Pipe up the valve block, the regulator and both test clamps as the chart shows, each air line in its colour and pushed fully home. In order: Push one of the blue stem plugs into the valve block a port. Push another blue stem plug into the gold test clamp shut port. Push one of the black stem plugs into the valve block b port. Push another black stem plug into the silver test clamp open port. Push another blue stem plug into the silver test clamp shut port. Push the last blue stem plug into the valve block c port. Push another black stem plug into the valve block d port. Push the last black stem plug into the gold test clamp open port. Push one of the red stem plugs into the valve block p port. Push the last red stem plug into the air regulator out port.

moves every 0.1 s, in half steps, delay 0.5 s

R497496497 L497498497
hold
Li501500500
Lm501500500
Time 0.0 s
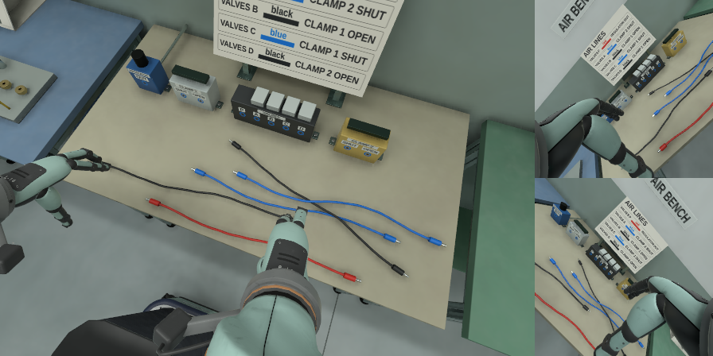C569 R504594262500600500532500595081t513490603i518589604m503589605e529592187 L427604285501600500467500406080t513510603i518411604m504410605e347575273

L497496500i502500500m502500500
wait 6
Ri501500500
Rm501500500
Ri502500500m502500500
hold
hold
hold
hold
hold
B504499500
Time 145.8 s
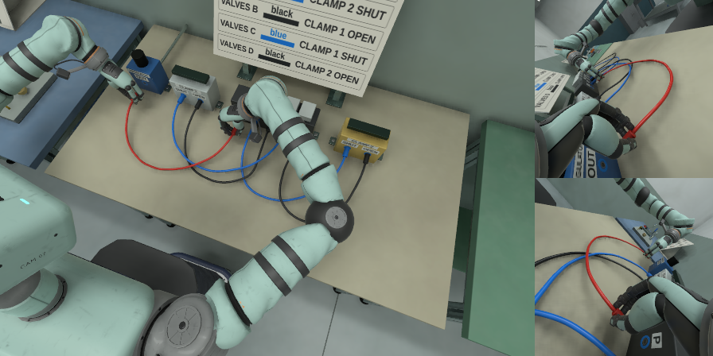C569 R475664350500600500406500534008t513528605i521549606m506549605e529629279 L400664379500600499407500536008t512472604i521451605m505452605e328631339

R505496510t500508498i499495499m500496499 L505496510t503479492i497509497m499512494
R505494507 L502496507t503481493i498508497m499511494
R505494507 L503496505t502484494m501509496
R502496504t500507498m500497499 L503496503
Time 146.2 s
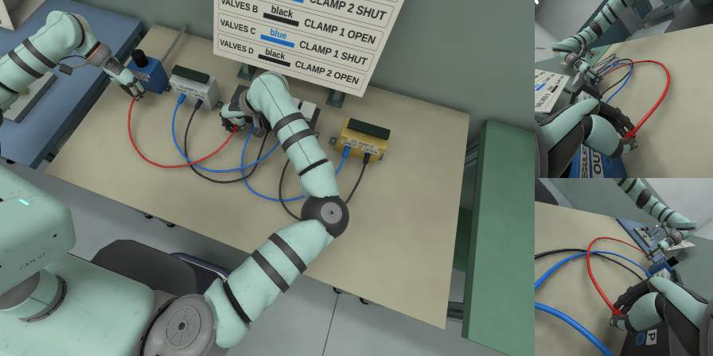C569 R476665355500600499405500530009t513528605i521549606m505549605e526630283 L402665383500600498408501539008t512472604i521452605m505452605e334632341

Ri499496498 L501496501t502482494i497509497m500509496
R500498500t500506498 Lt501480492i497510496m499511495
Ri499497499 Lt501478491i497512495m499512494
Lt502477491i497513495m499513494
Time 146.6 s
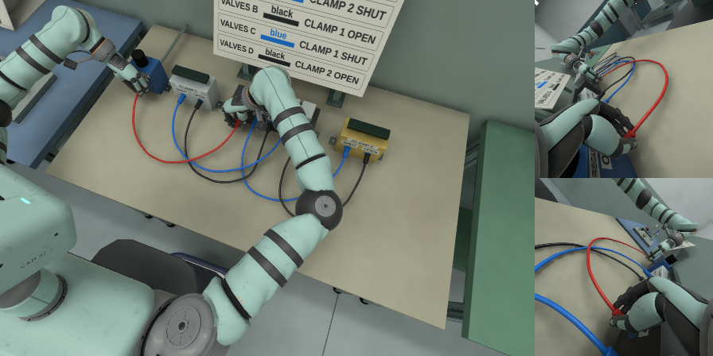C569 R477664357500600499404500529009t513528605i521549606m505549606e524630285 L403664386500600498408500539007t513472604i521451605m504452605e337632342

Rt501509498i499495499m500496498
Rt501510497i498494498 Lt501476490
R501498499 L499498499
R503496500t500509498 L497498495t501479492m498512494
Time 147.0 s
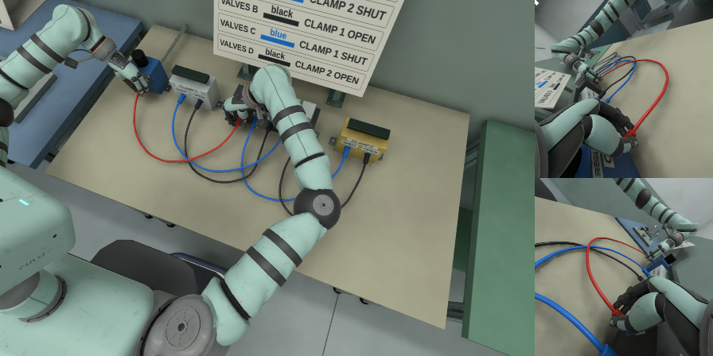C569 R477664358500600499404500529009t513527605i521549606m505549606e523630285 L404664386500600498408500540008t514472604i521450606m506452605e337632342

R504496504i499494498 L495498490500502500500t501480493i497512496
R504496504t500511497i499493498m500494498 L495498488500506500500t500487495i498509497m499508496
R506496505 L497498489500510500500t500487496
R506496508t500510497i498494498m500495498 L498496493500510500500t500487496i498508498m500507497
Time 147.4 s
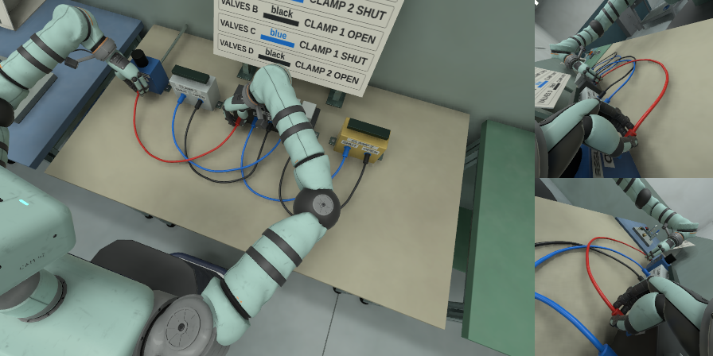C569 R477664358500600499404500529009t513528605i521549606m505549606e523630285 L404664386500600498408500540007t514471604i521450606m506452606e337632342

R506498508t500508498i498495498m499496498 L498496496500508500500t500487496
R506498508t499506498 L500498497500506500500
R505498510t498505498i499495498m499497498 Lt500488496i499507497
R505498507 Lt500489497m500506498
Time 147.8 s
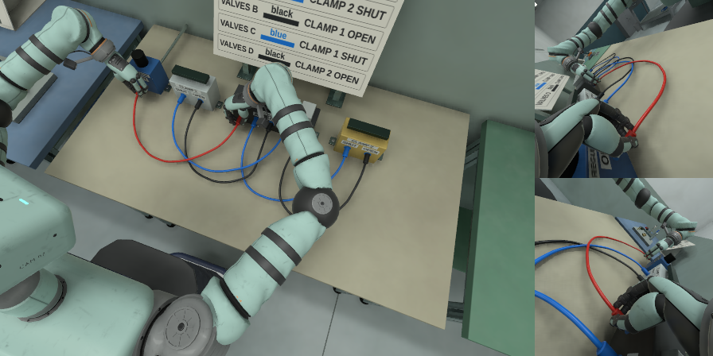C569 R478664359500600499404500529009t513528605i521549606m506550606e523630286 L403665385500600499409500542008t514473605i521451606m505453606e336632342

R504498504t497510497i499494498m500496498 Lt500490497i499506498m500505498
Rt498514496i498491498m500493498 Lt500489497
R503496500t499521492i497488496m500490496
Rt499524491i497486495m499489495
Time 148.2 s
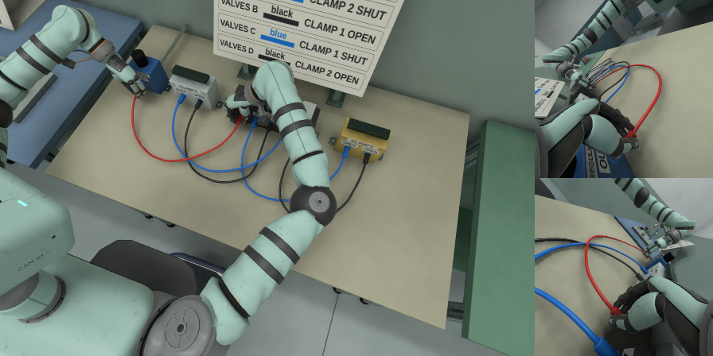C569 R479664360500600499404500529010t515528605i521550606m505550606e521630288 L402664384500600499412501547008t514473605i520451606m505453606e337632342

Rt499520492i497488495m499490495 Lt500490497
Rt498517494i498490496m499492496 Li499505498
Rt497514495i498492497m499493497 Lt499491498
Rt497511497i498493498m499495498 L501498499500502500500
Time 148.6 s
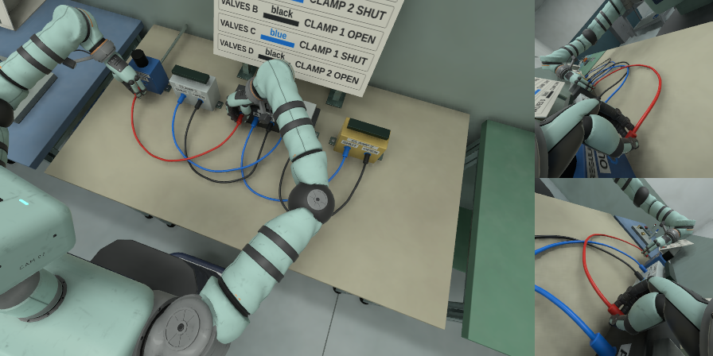C569 R479664361500600499404500529009t514528605i521549606m506549606e521630288 L402664384500600499412501547008t514474605i521451606m505453606e337632342

L504496498500506500500t500490497
Rt497511497 L506496500500508500500
Rt497510497i499494498m500495498 L507498501501506501500
Rt497508497m500496498 L506498500501504501500
Rt497507498i499495499m500497499 Lt500489497
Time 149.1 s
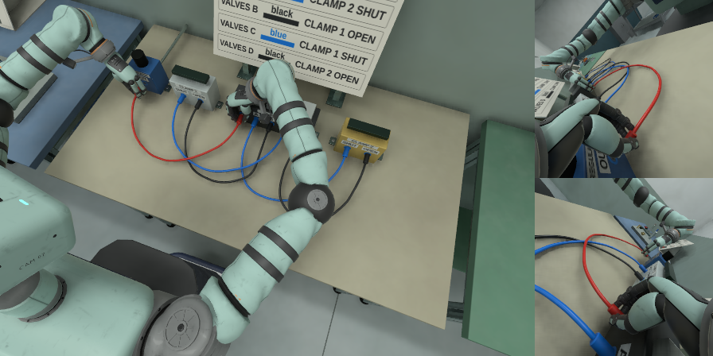C569 R479664361500600499404500529009t514528605i521549606m505549606e521630288 L402664384500600499412501548009t514474605i521452606m505453606e337632342

Rt497506499i499496499 L501496499t500488496i498506498m500506497
Rt497509497i498494498m500496498
Rt497508497
Rt498507498i499495499m500497499 Lt500487496m499506497
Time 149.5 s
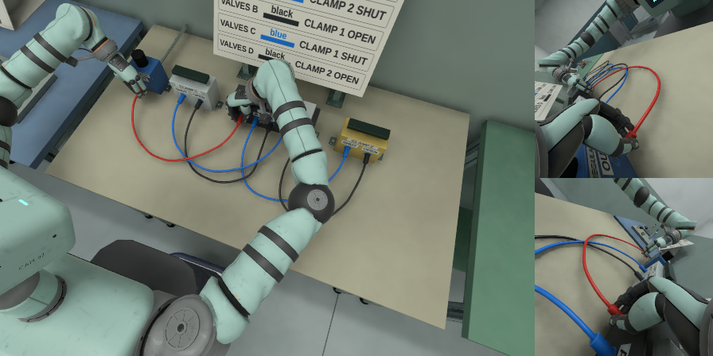C569 R479664361500600499404500529009t514528605i521550606m505549606e521630288 L404665384499600499415500552009t514474605i521452606m505453606e340632343

Ri499495498 Lt501485496i499507498m499507497
Rt498511497i498493498m499495498
Rt498512496 L499498499
Rt498510497 L499498501t500486496
Ri499494498 L500498503t500488497i498506498m499506497
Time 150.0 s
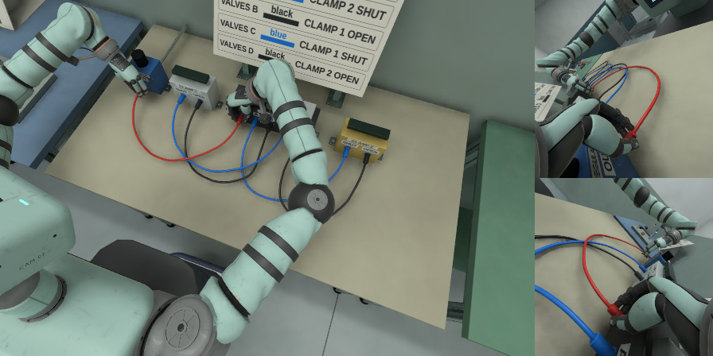C569 R479664361500600499404500529010t513527605i521549606m506549606e521630288 L404664385499600499415500552008t514474605i520452606m506454606e340632343

Rt498509498m500496498 L503498503t499490497i498505498
Rt498508498 L503498503t499492498m500505498
L503498503t499493498i499504499m500504498
Rt498507498i499495499
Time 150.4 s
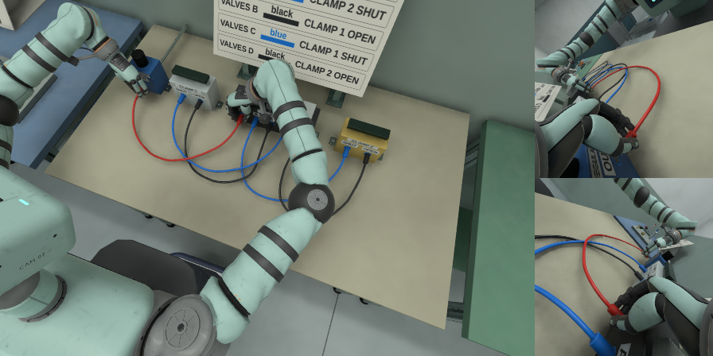C569 R479664361500600499404500529009t513528605i520550607m505550606e521630288 L404664385499600499415500552008t514473605i521452606m506453606e340632343

Rm500497499 L500496500
Rt498506498 L500496500
Rt499505498i499496498
Rt499505499m500497499
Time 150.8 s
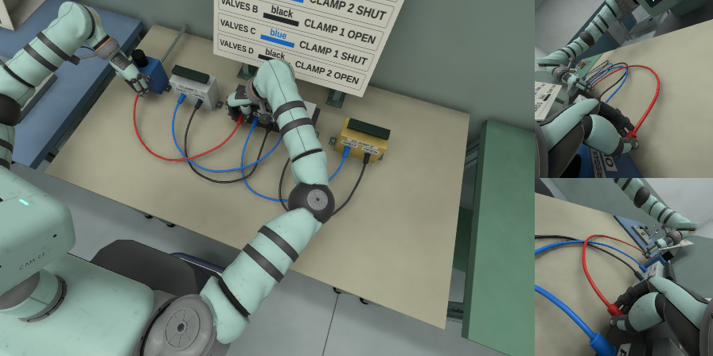C569 R479664361500600499404500529010t513527605i521550606m505550606e521630288 L404665386499600499415500552009t514474605i520452606m505453606e342632343

Rm500498499
Rt499509498i498494498m499496498
Rt500513496i498492498m499494498 L501498501
L502498504
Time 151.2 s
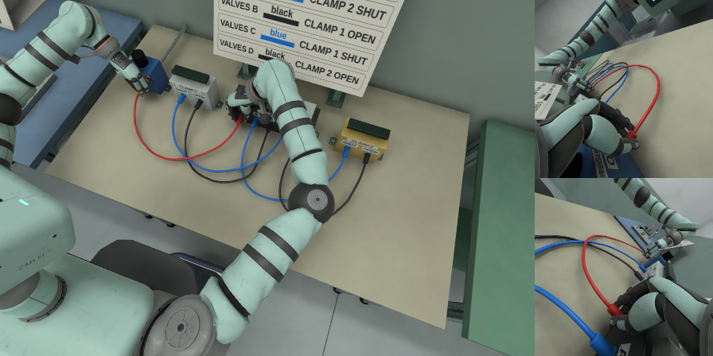C569 R479664361500600499404500529010t513527605i521550607m506550606e521630288 L404665386499600499415500552009t514474605i521451606m505453606e342632343

Rt499511497 L503498505
Rt499509497i499493498m500495498 L503498508
Rt499508498i499494498m500496498 L503496511500500500500t498492498
Rt499506498i499495498m500497498 L505496510i498506498m500505498
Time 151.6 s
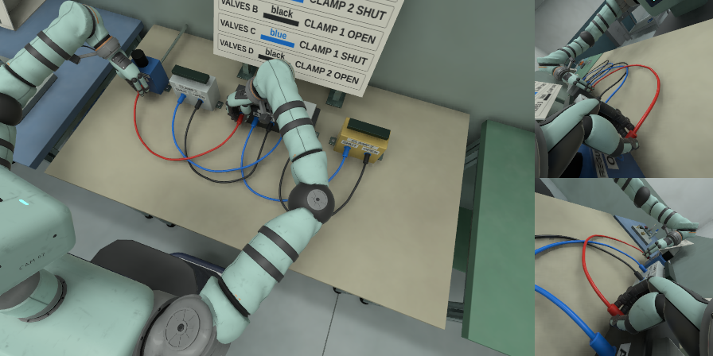C569 R479664361500600499404500529009t513528605i521550606m505550606e521630288 L404665387499600499415500552009t514474605i521451606m505453606e342632344

L506498508t497491498i498507498
Rt499505499i499496499m500498499 L503498505
Rt499508498i499495499m500496499 L503498503e519510503
Rt500512497i498493498m499494498 L503498503t496492498i499505498e519512503
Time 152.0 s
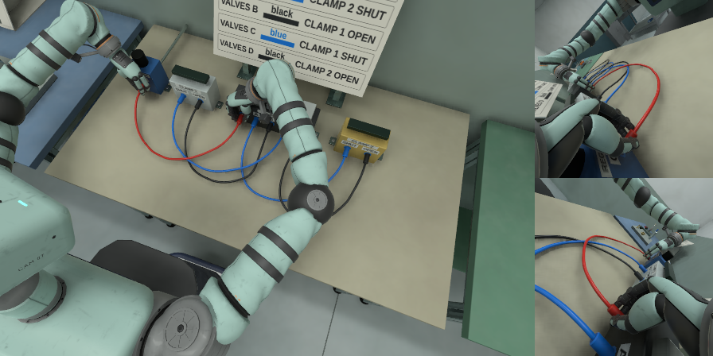C569 R479664361500600499404500529009t513527605i521549606m506549606e521630288 L405664388499600499415500552009t515474605i521450606m505453606e345631344

Rt500513496i498492497 Lt495493498m499504498
Rt499510497i498493498m499495498 L501498501t495494498i499504498m499503498
Rt499508498i499495498m500496498 Lm500503499
Rt499507498 Li500504499
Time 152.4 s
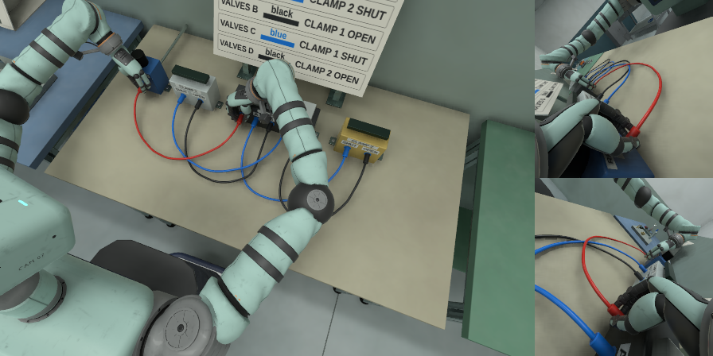C569 R479664361500600499404500529010t513527605i521550606m506550606e521630288 L405664390499600499415500552009t516474605i520451606m506453606e347632344

Rt499506498m500497498 Lt496491497i499506498m500504498
Ri499495499m500497499 Lt497487496i499508498m499506497
Rt500503499i500498499m500498499 Lt498493499i499504499m499503499
Rt500501500i499500500m500500501 Lt500501500i500499500m500500501
R498496496500502500500t500499500i500501500m500501500 L500496494500494500500m500499500
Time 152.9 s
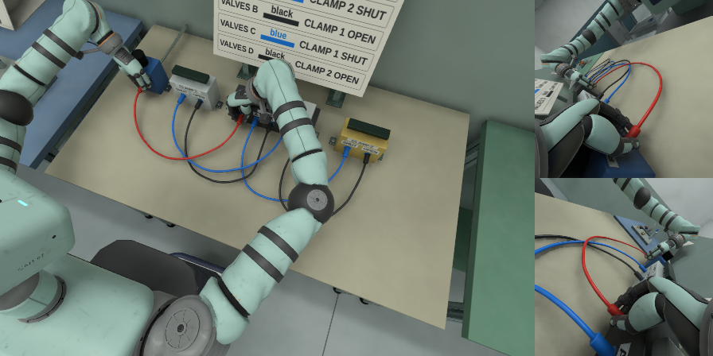C569 R479664361500600499404500529010t513527605i521550606m506550606e521630288 L405665390499600499415500552009t515474605i521451606m506453606e347633345

R495496488501508499500t500498500i500502500m500502500 L497496492500486500500t500502500i500498500m500498500
R495494485501508499500t500498500i500502500 L494496489501480499500t500502500i500497500m500497500
R497494489t500497500i500503500m500503500 L494496486501478499500t500503500i500496500m500497500
R498496493500502500500t500493499i499508499m500507499 L494496489500482500500t499506499i499492499m500490499
Rt500495499i499506499 L495498493500490500500t498503499i499494499
Rt500497499 Lt498501499
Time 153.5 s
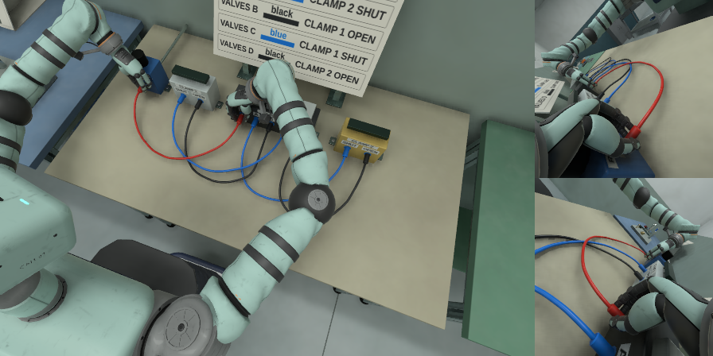C569 R479664361500600500405500532013t513526605i521551606m506551606e522630287 L405665390499600498412500547013t515476605i521450606m506452606e345633344

Ri500501500m500501500 Li500499500m500498500
Rt500501500 L500496497t499499500
hold
hold
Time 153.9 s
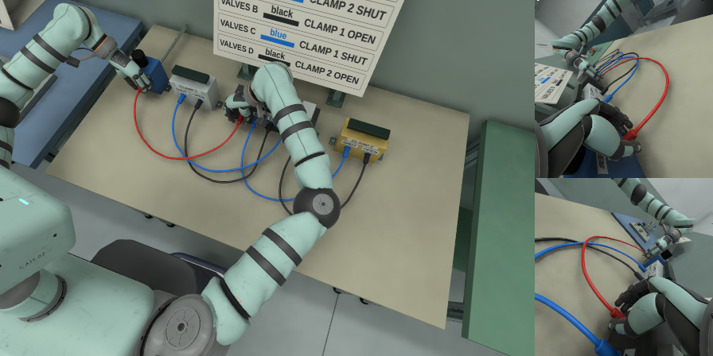C569 R478664360501600500406501534024t513520605i520557606m506557605e523629286 L404664388500600499407500536024t514481605i520443605m506444606e338634342

Rt500505500i500494500m500495500 Lt500495500i500505500m500506500
L500498500
R500498500i500494500m500495500 Lt500495500i500505500m500506500
Rt500504500i500494500m500495500 Lt500496500i500505500m500506500
Ri500494500m500495500 L500496497t500496500i500505500m500506500
Rt500504500i500494500m500495500 Lt500496500i500505500m500504500
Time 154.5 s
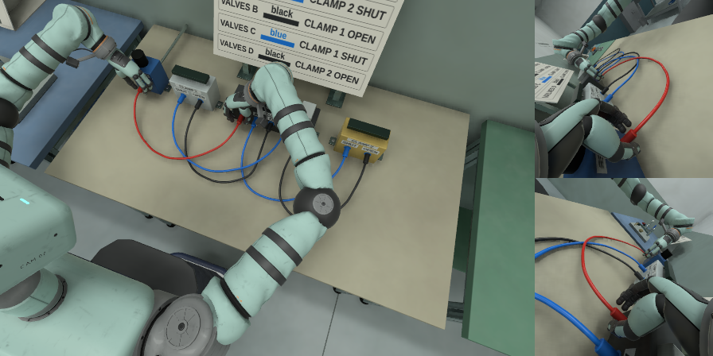C569 R478664360501600500406501534025t513521604i520558606m506558605e523629286 L404664388500600499407500536025t513480604i520442605m506442605e338634342

Rt499500500i500498499m500499500 Lt500501500i500506500m500500499
Rt501514496i498492497m499494497 Lt501487496i499506498m499508496
Rt503527488i497486494m499488493 Lt503473488i497512494m499514492
Rt505535481i496482491m498483490 Lt505464480i496516491m498519489
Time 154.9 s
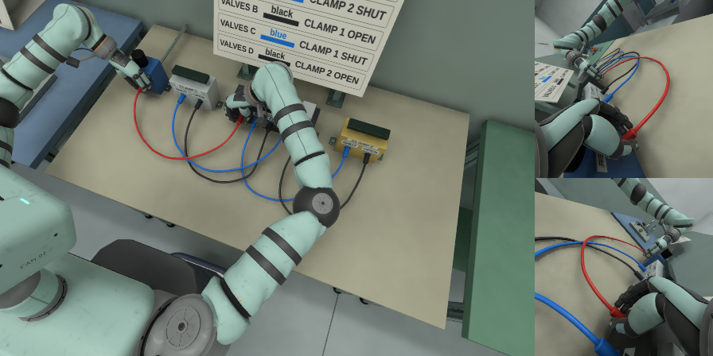C569 R479664360501600500406501534013t513526604i520551606m506551605e523629286 L404665388500600499407500536012t513474605i520448605m506449606e338634342

Lt505465481m498518490
Ri495481491m497483491 Li497517492
Rt505534481
R500498497 L500496500m498519490
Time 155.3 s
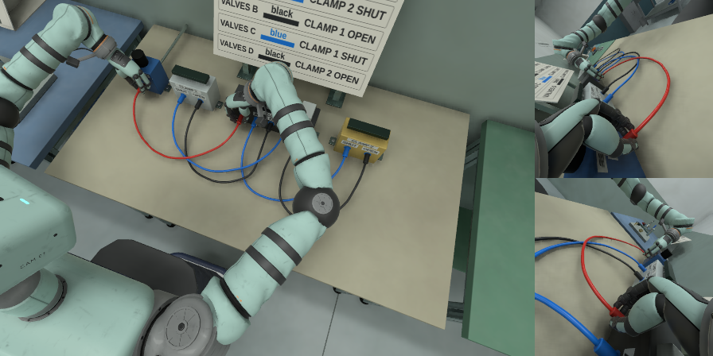C569 R478664360501600500406501534009t513527604i520549606m506549605e523629286 L404664388500600499407500536009t513473605i520451606m506451605e338634342

R500498500 L499496504
R503498503 L499496507
R503500505 L500496508t503467482i501519492m498519489
R503500508 L501498511
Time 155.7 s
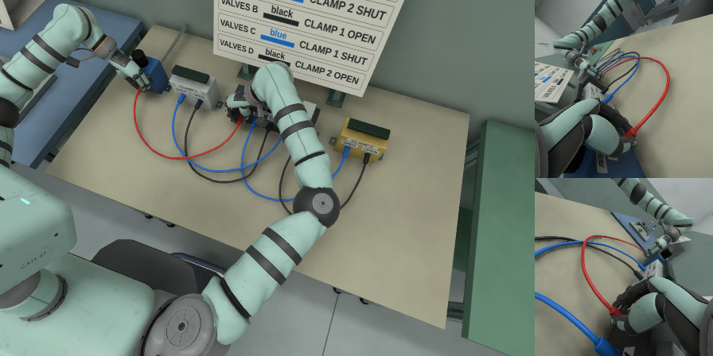C569 R479664360501600500406501534007t513529604i522548605m508549605e523629286 L404664388500600499407500536007t513471604i516451605m505451605e338634342

R505500510 L501498511
R505500510 L503498511i497517492
R506500508
R506500508 L502498510
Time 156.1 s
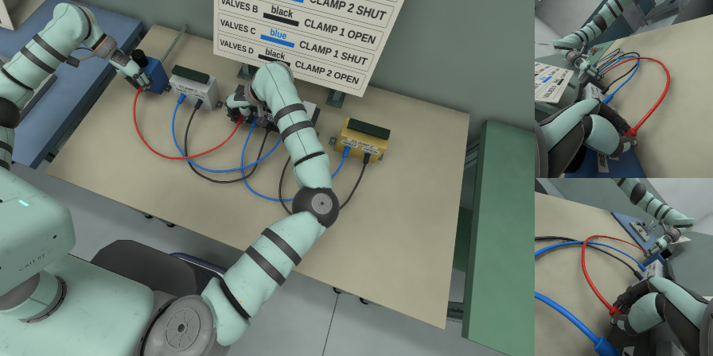C569 R479664360500600500406500534007t514529604i522548606m507549605e522630286 L404664389500600499407500536007t514471604i516451605m506451606e340634343

hold
hold
hold
hold
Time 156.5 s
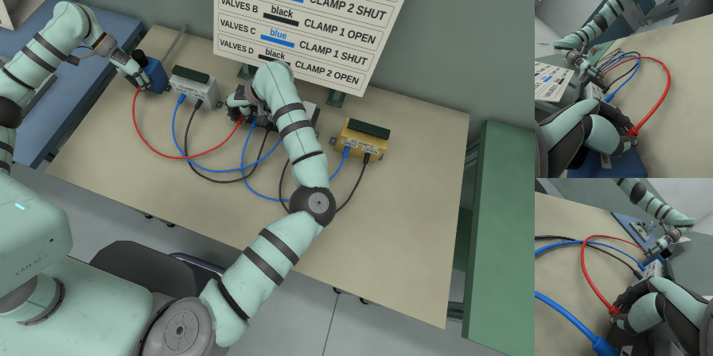C569 R479664361500600500406501534007t515529604i522549606m508549605e521630287 L404664390500600499407500536007t516471604i521451605m506451606e341634343

R503500500t501518493i497489496m498491496 L499498501t499482493i497509497m498511495
R501500499t501500500i500499500m500499500 L499498499t501500500i500501500m500501500
R498500496t500499500i500501500m500501500 L500498494t500501500i500499500m500499500
R497500492t500499500i500502500m500501500 L500498492t500501500i501499500m501499500
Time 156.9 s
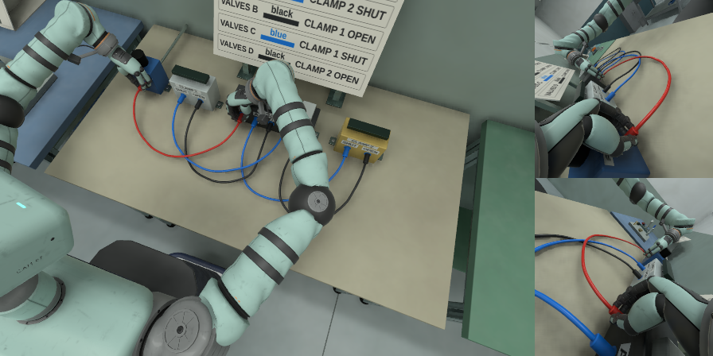C569 R479664362500600500406500534007t515529604i522549606m508549605e521630288 L404664391500600499407500536007t515471604i522451605m506451606e342634343

R497498492t500499499i500502499m500502499e501496499 L498496490t500501499i500498499m500498499
Rt500498500i500503500m500503500 Lt500502499i500497499m500497499
Rt500493500i499508500m500508500 Lt499507500i499492500m500492499
Rt499493500m499506500 Li499494501m499494500
Rt499496500i498504499m498504500 Lt498504501i499496500
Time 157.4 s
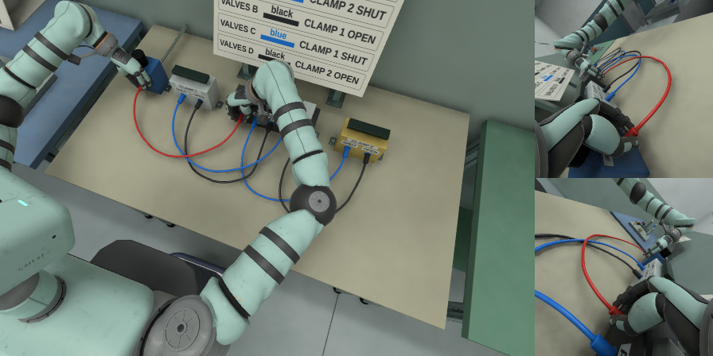C569 R479664362501600500406501534011t515527604i522550606m508551606e522630287 L404664390500600499407500536011t515473604i522449606m506449606e340634343

Rt499499500 Li499499500
Rt499501500i499500500
hold
hold
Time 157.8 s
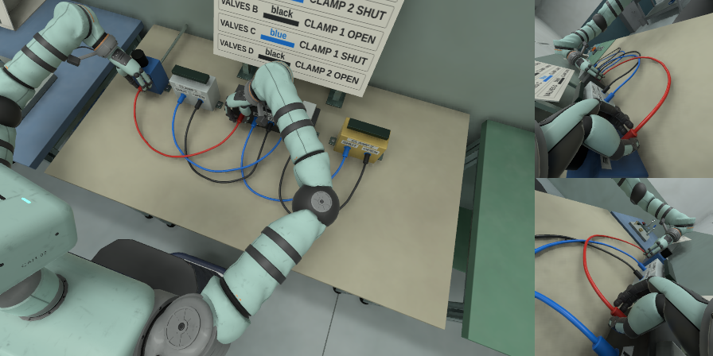C569 R479664361501600500406501534021t514522604i522556606m508556605e523629286 L404664389500600499407500536020t515477604i521444605m506444605e339634343

hold
R498478493 L498478493
R497456489 L497456489
R493436478 L493438478
R488424465 L490428467
R483424450 L482424451
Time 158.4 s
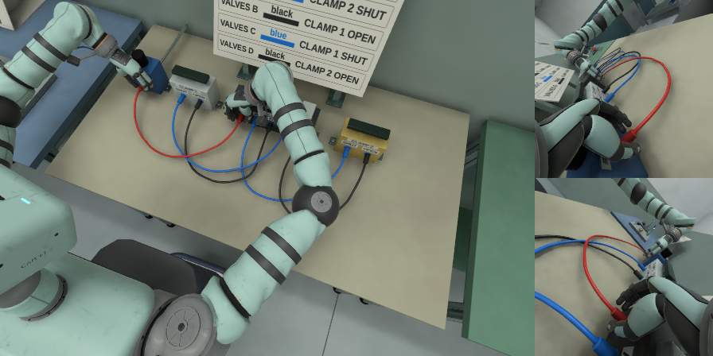C569 R479664361501600500406501534025t513521604i520558606m506558605e523629286 L404664389500600499407500536025t513480605i520442605m505442606e340634343

R477428439 L477426439
R477444436 L475442438
R478460440 L477460442
R483472456e510484480 L485474454e471484485
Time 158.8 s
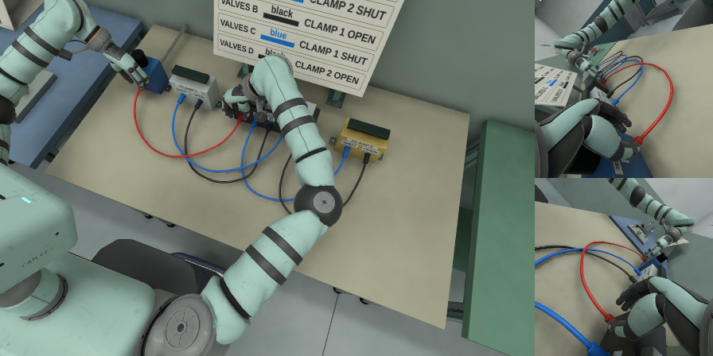C569 R478654358501600500406501534025t513521604i520558606m506558605e524622284 L403654386500600499407500535025t513480605i520442605m505442606e336628342

R490484469e506486487 L490484469
R493490481 L493492483
R498494490 L498496490
L500496494
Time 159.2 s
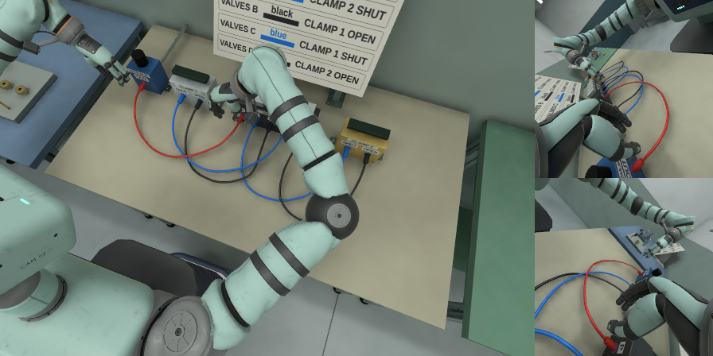C569 R473640345501600501406501534025t513521604i520558606m506558605e529616277 L398640374500600500406500535025t513480605i520442605m505442606e326622337

hold
hold
hold
hold
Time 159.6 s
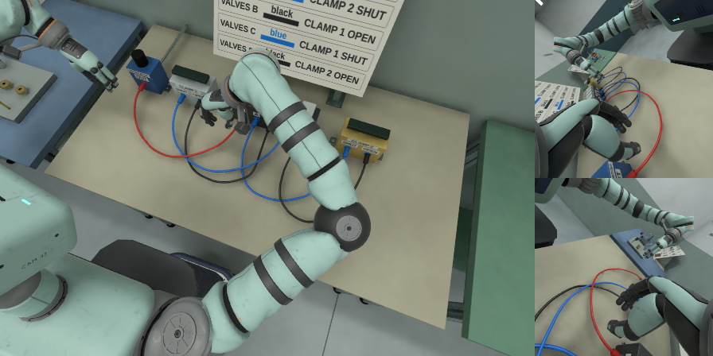C569 R471637339501600500406501534025t513521604i520558606m506558605e530613274 L396638368500600499406500535025t513480605i520442605m505442606e323620335

hold
hold
hold
hold
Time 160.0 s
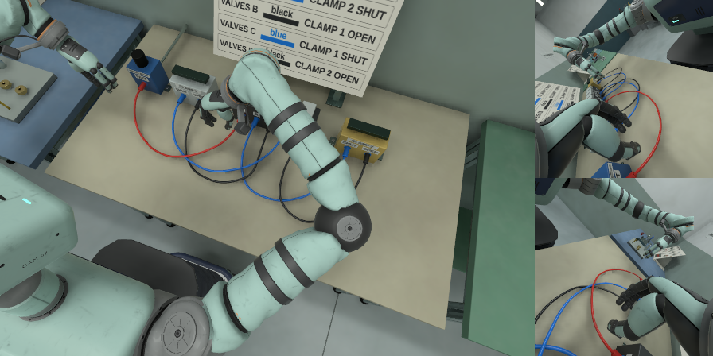C569 R471637339501600500406501534025t513521604i520558606m506558605e530613274 L396638368500600499407500536025t513480605i520442605m505442606e323620335

hold
hold
hold
hold
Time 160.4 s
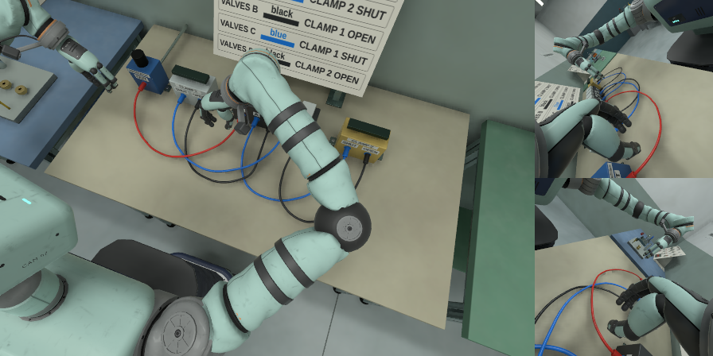C569 R471637339501600500406501534025t513521604i520558606m506558605e530613274 L396638368500600499407500536025t513480605i520442605m505442606e323620335

done
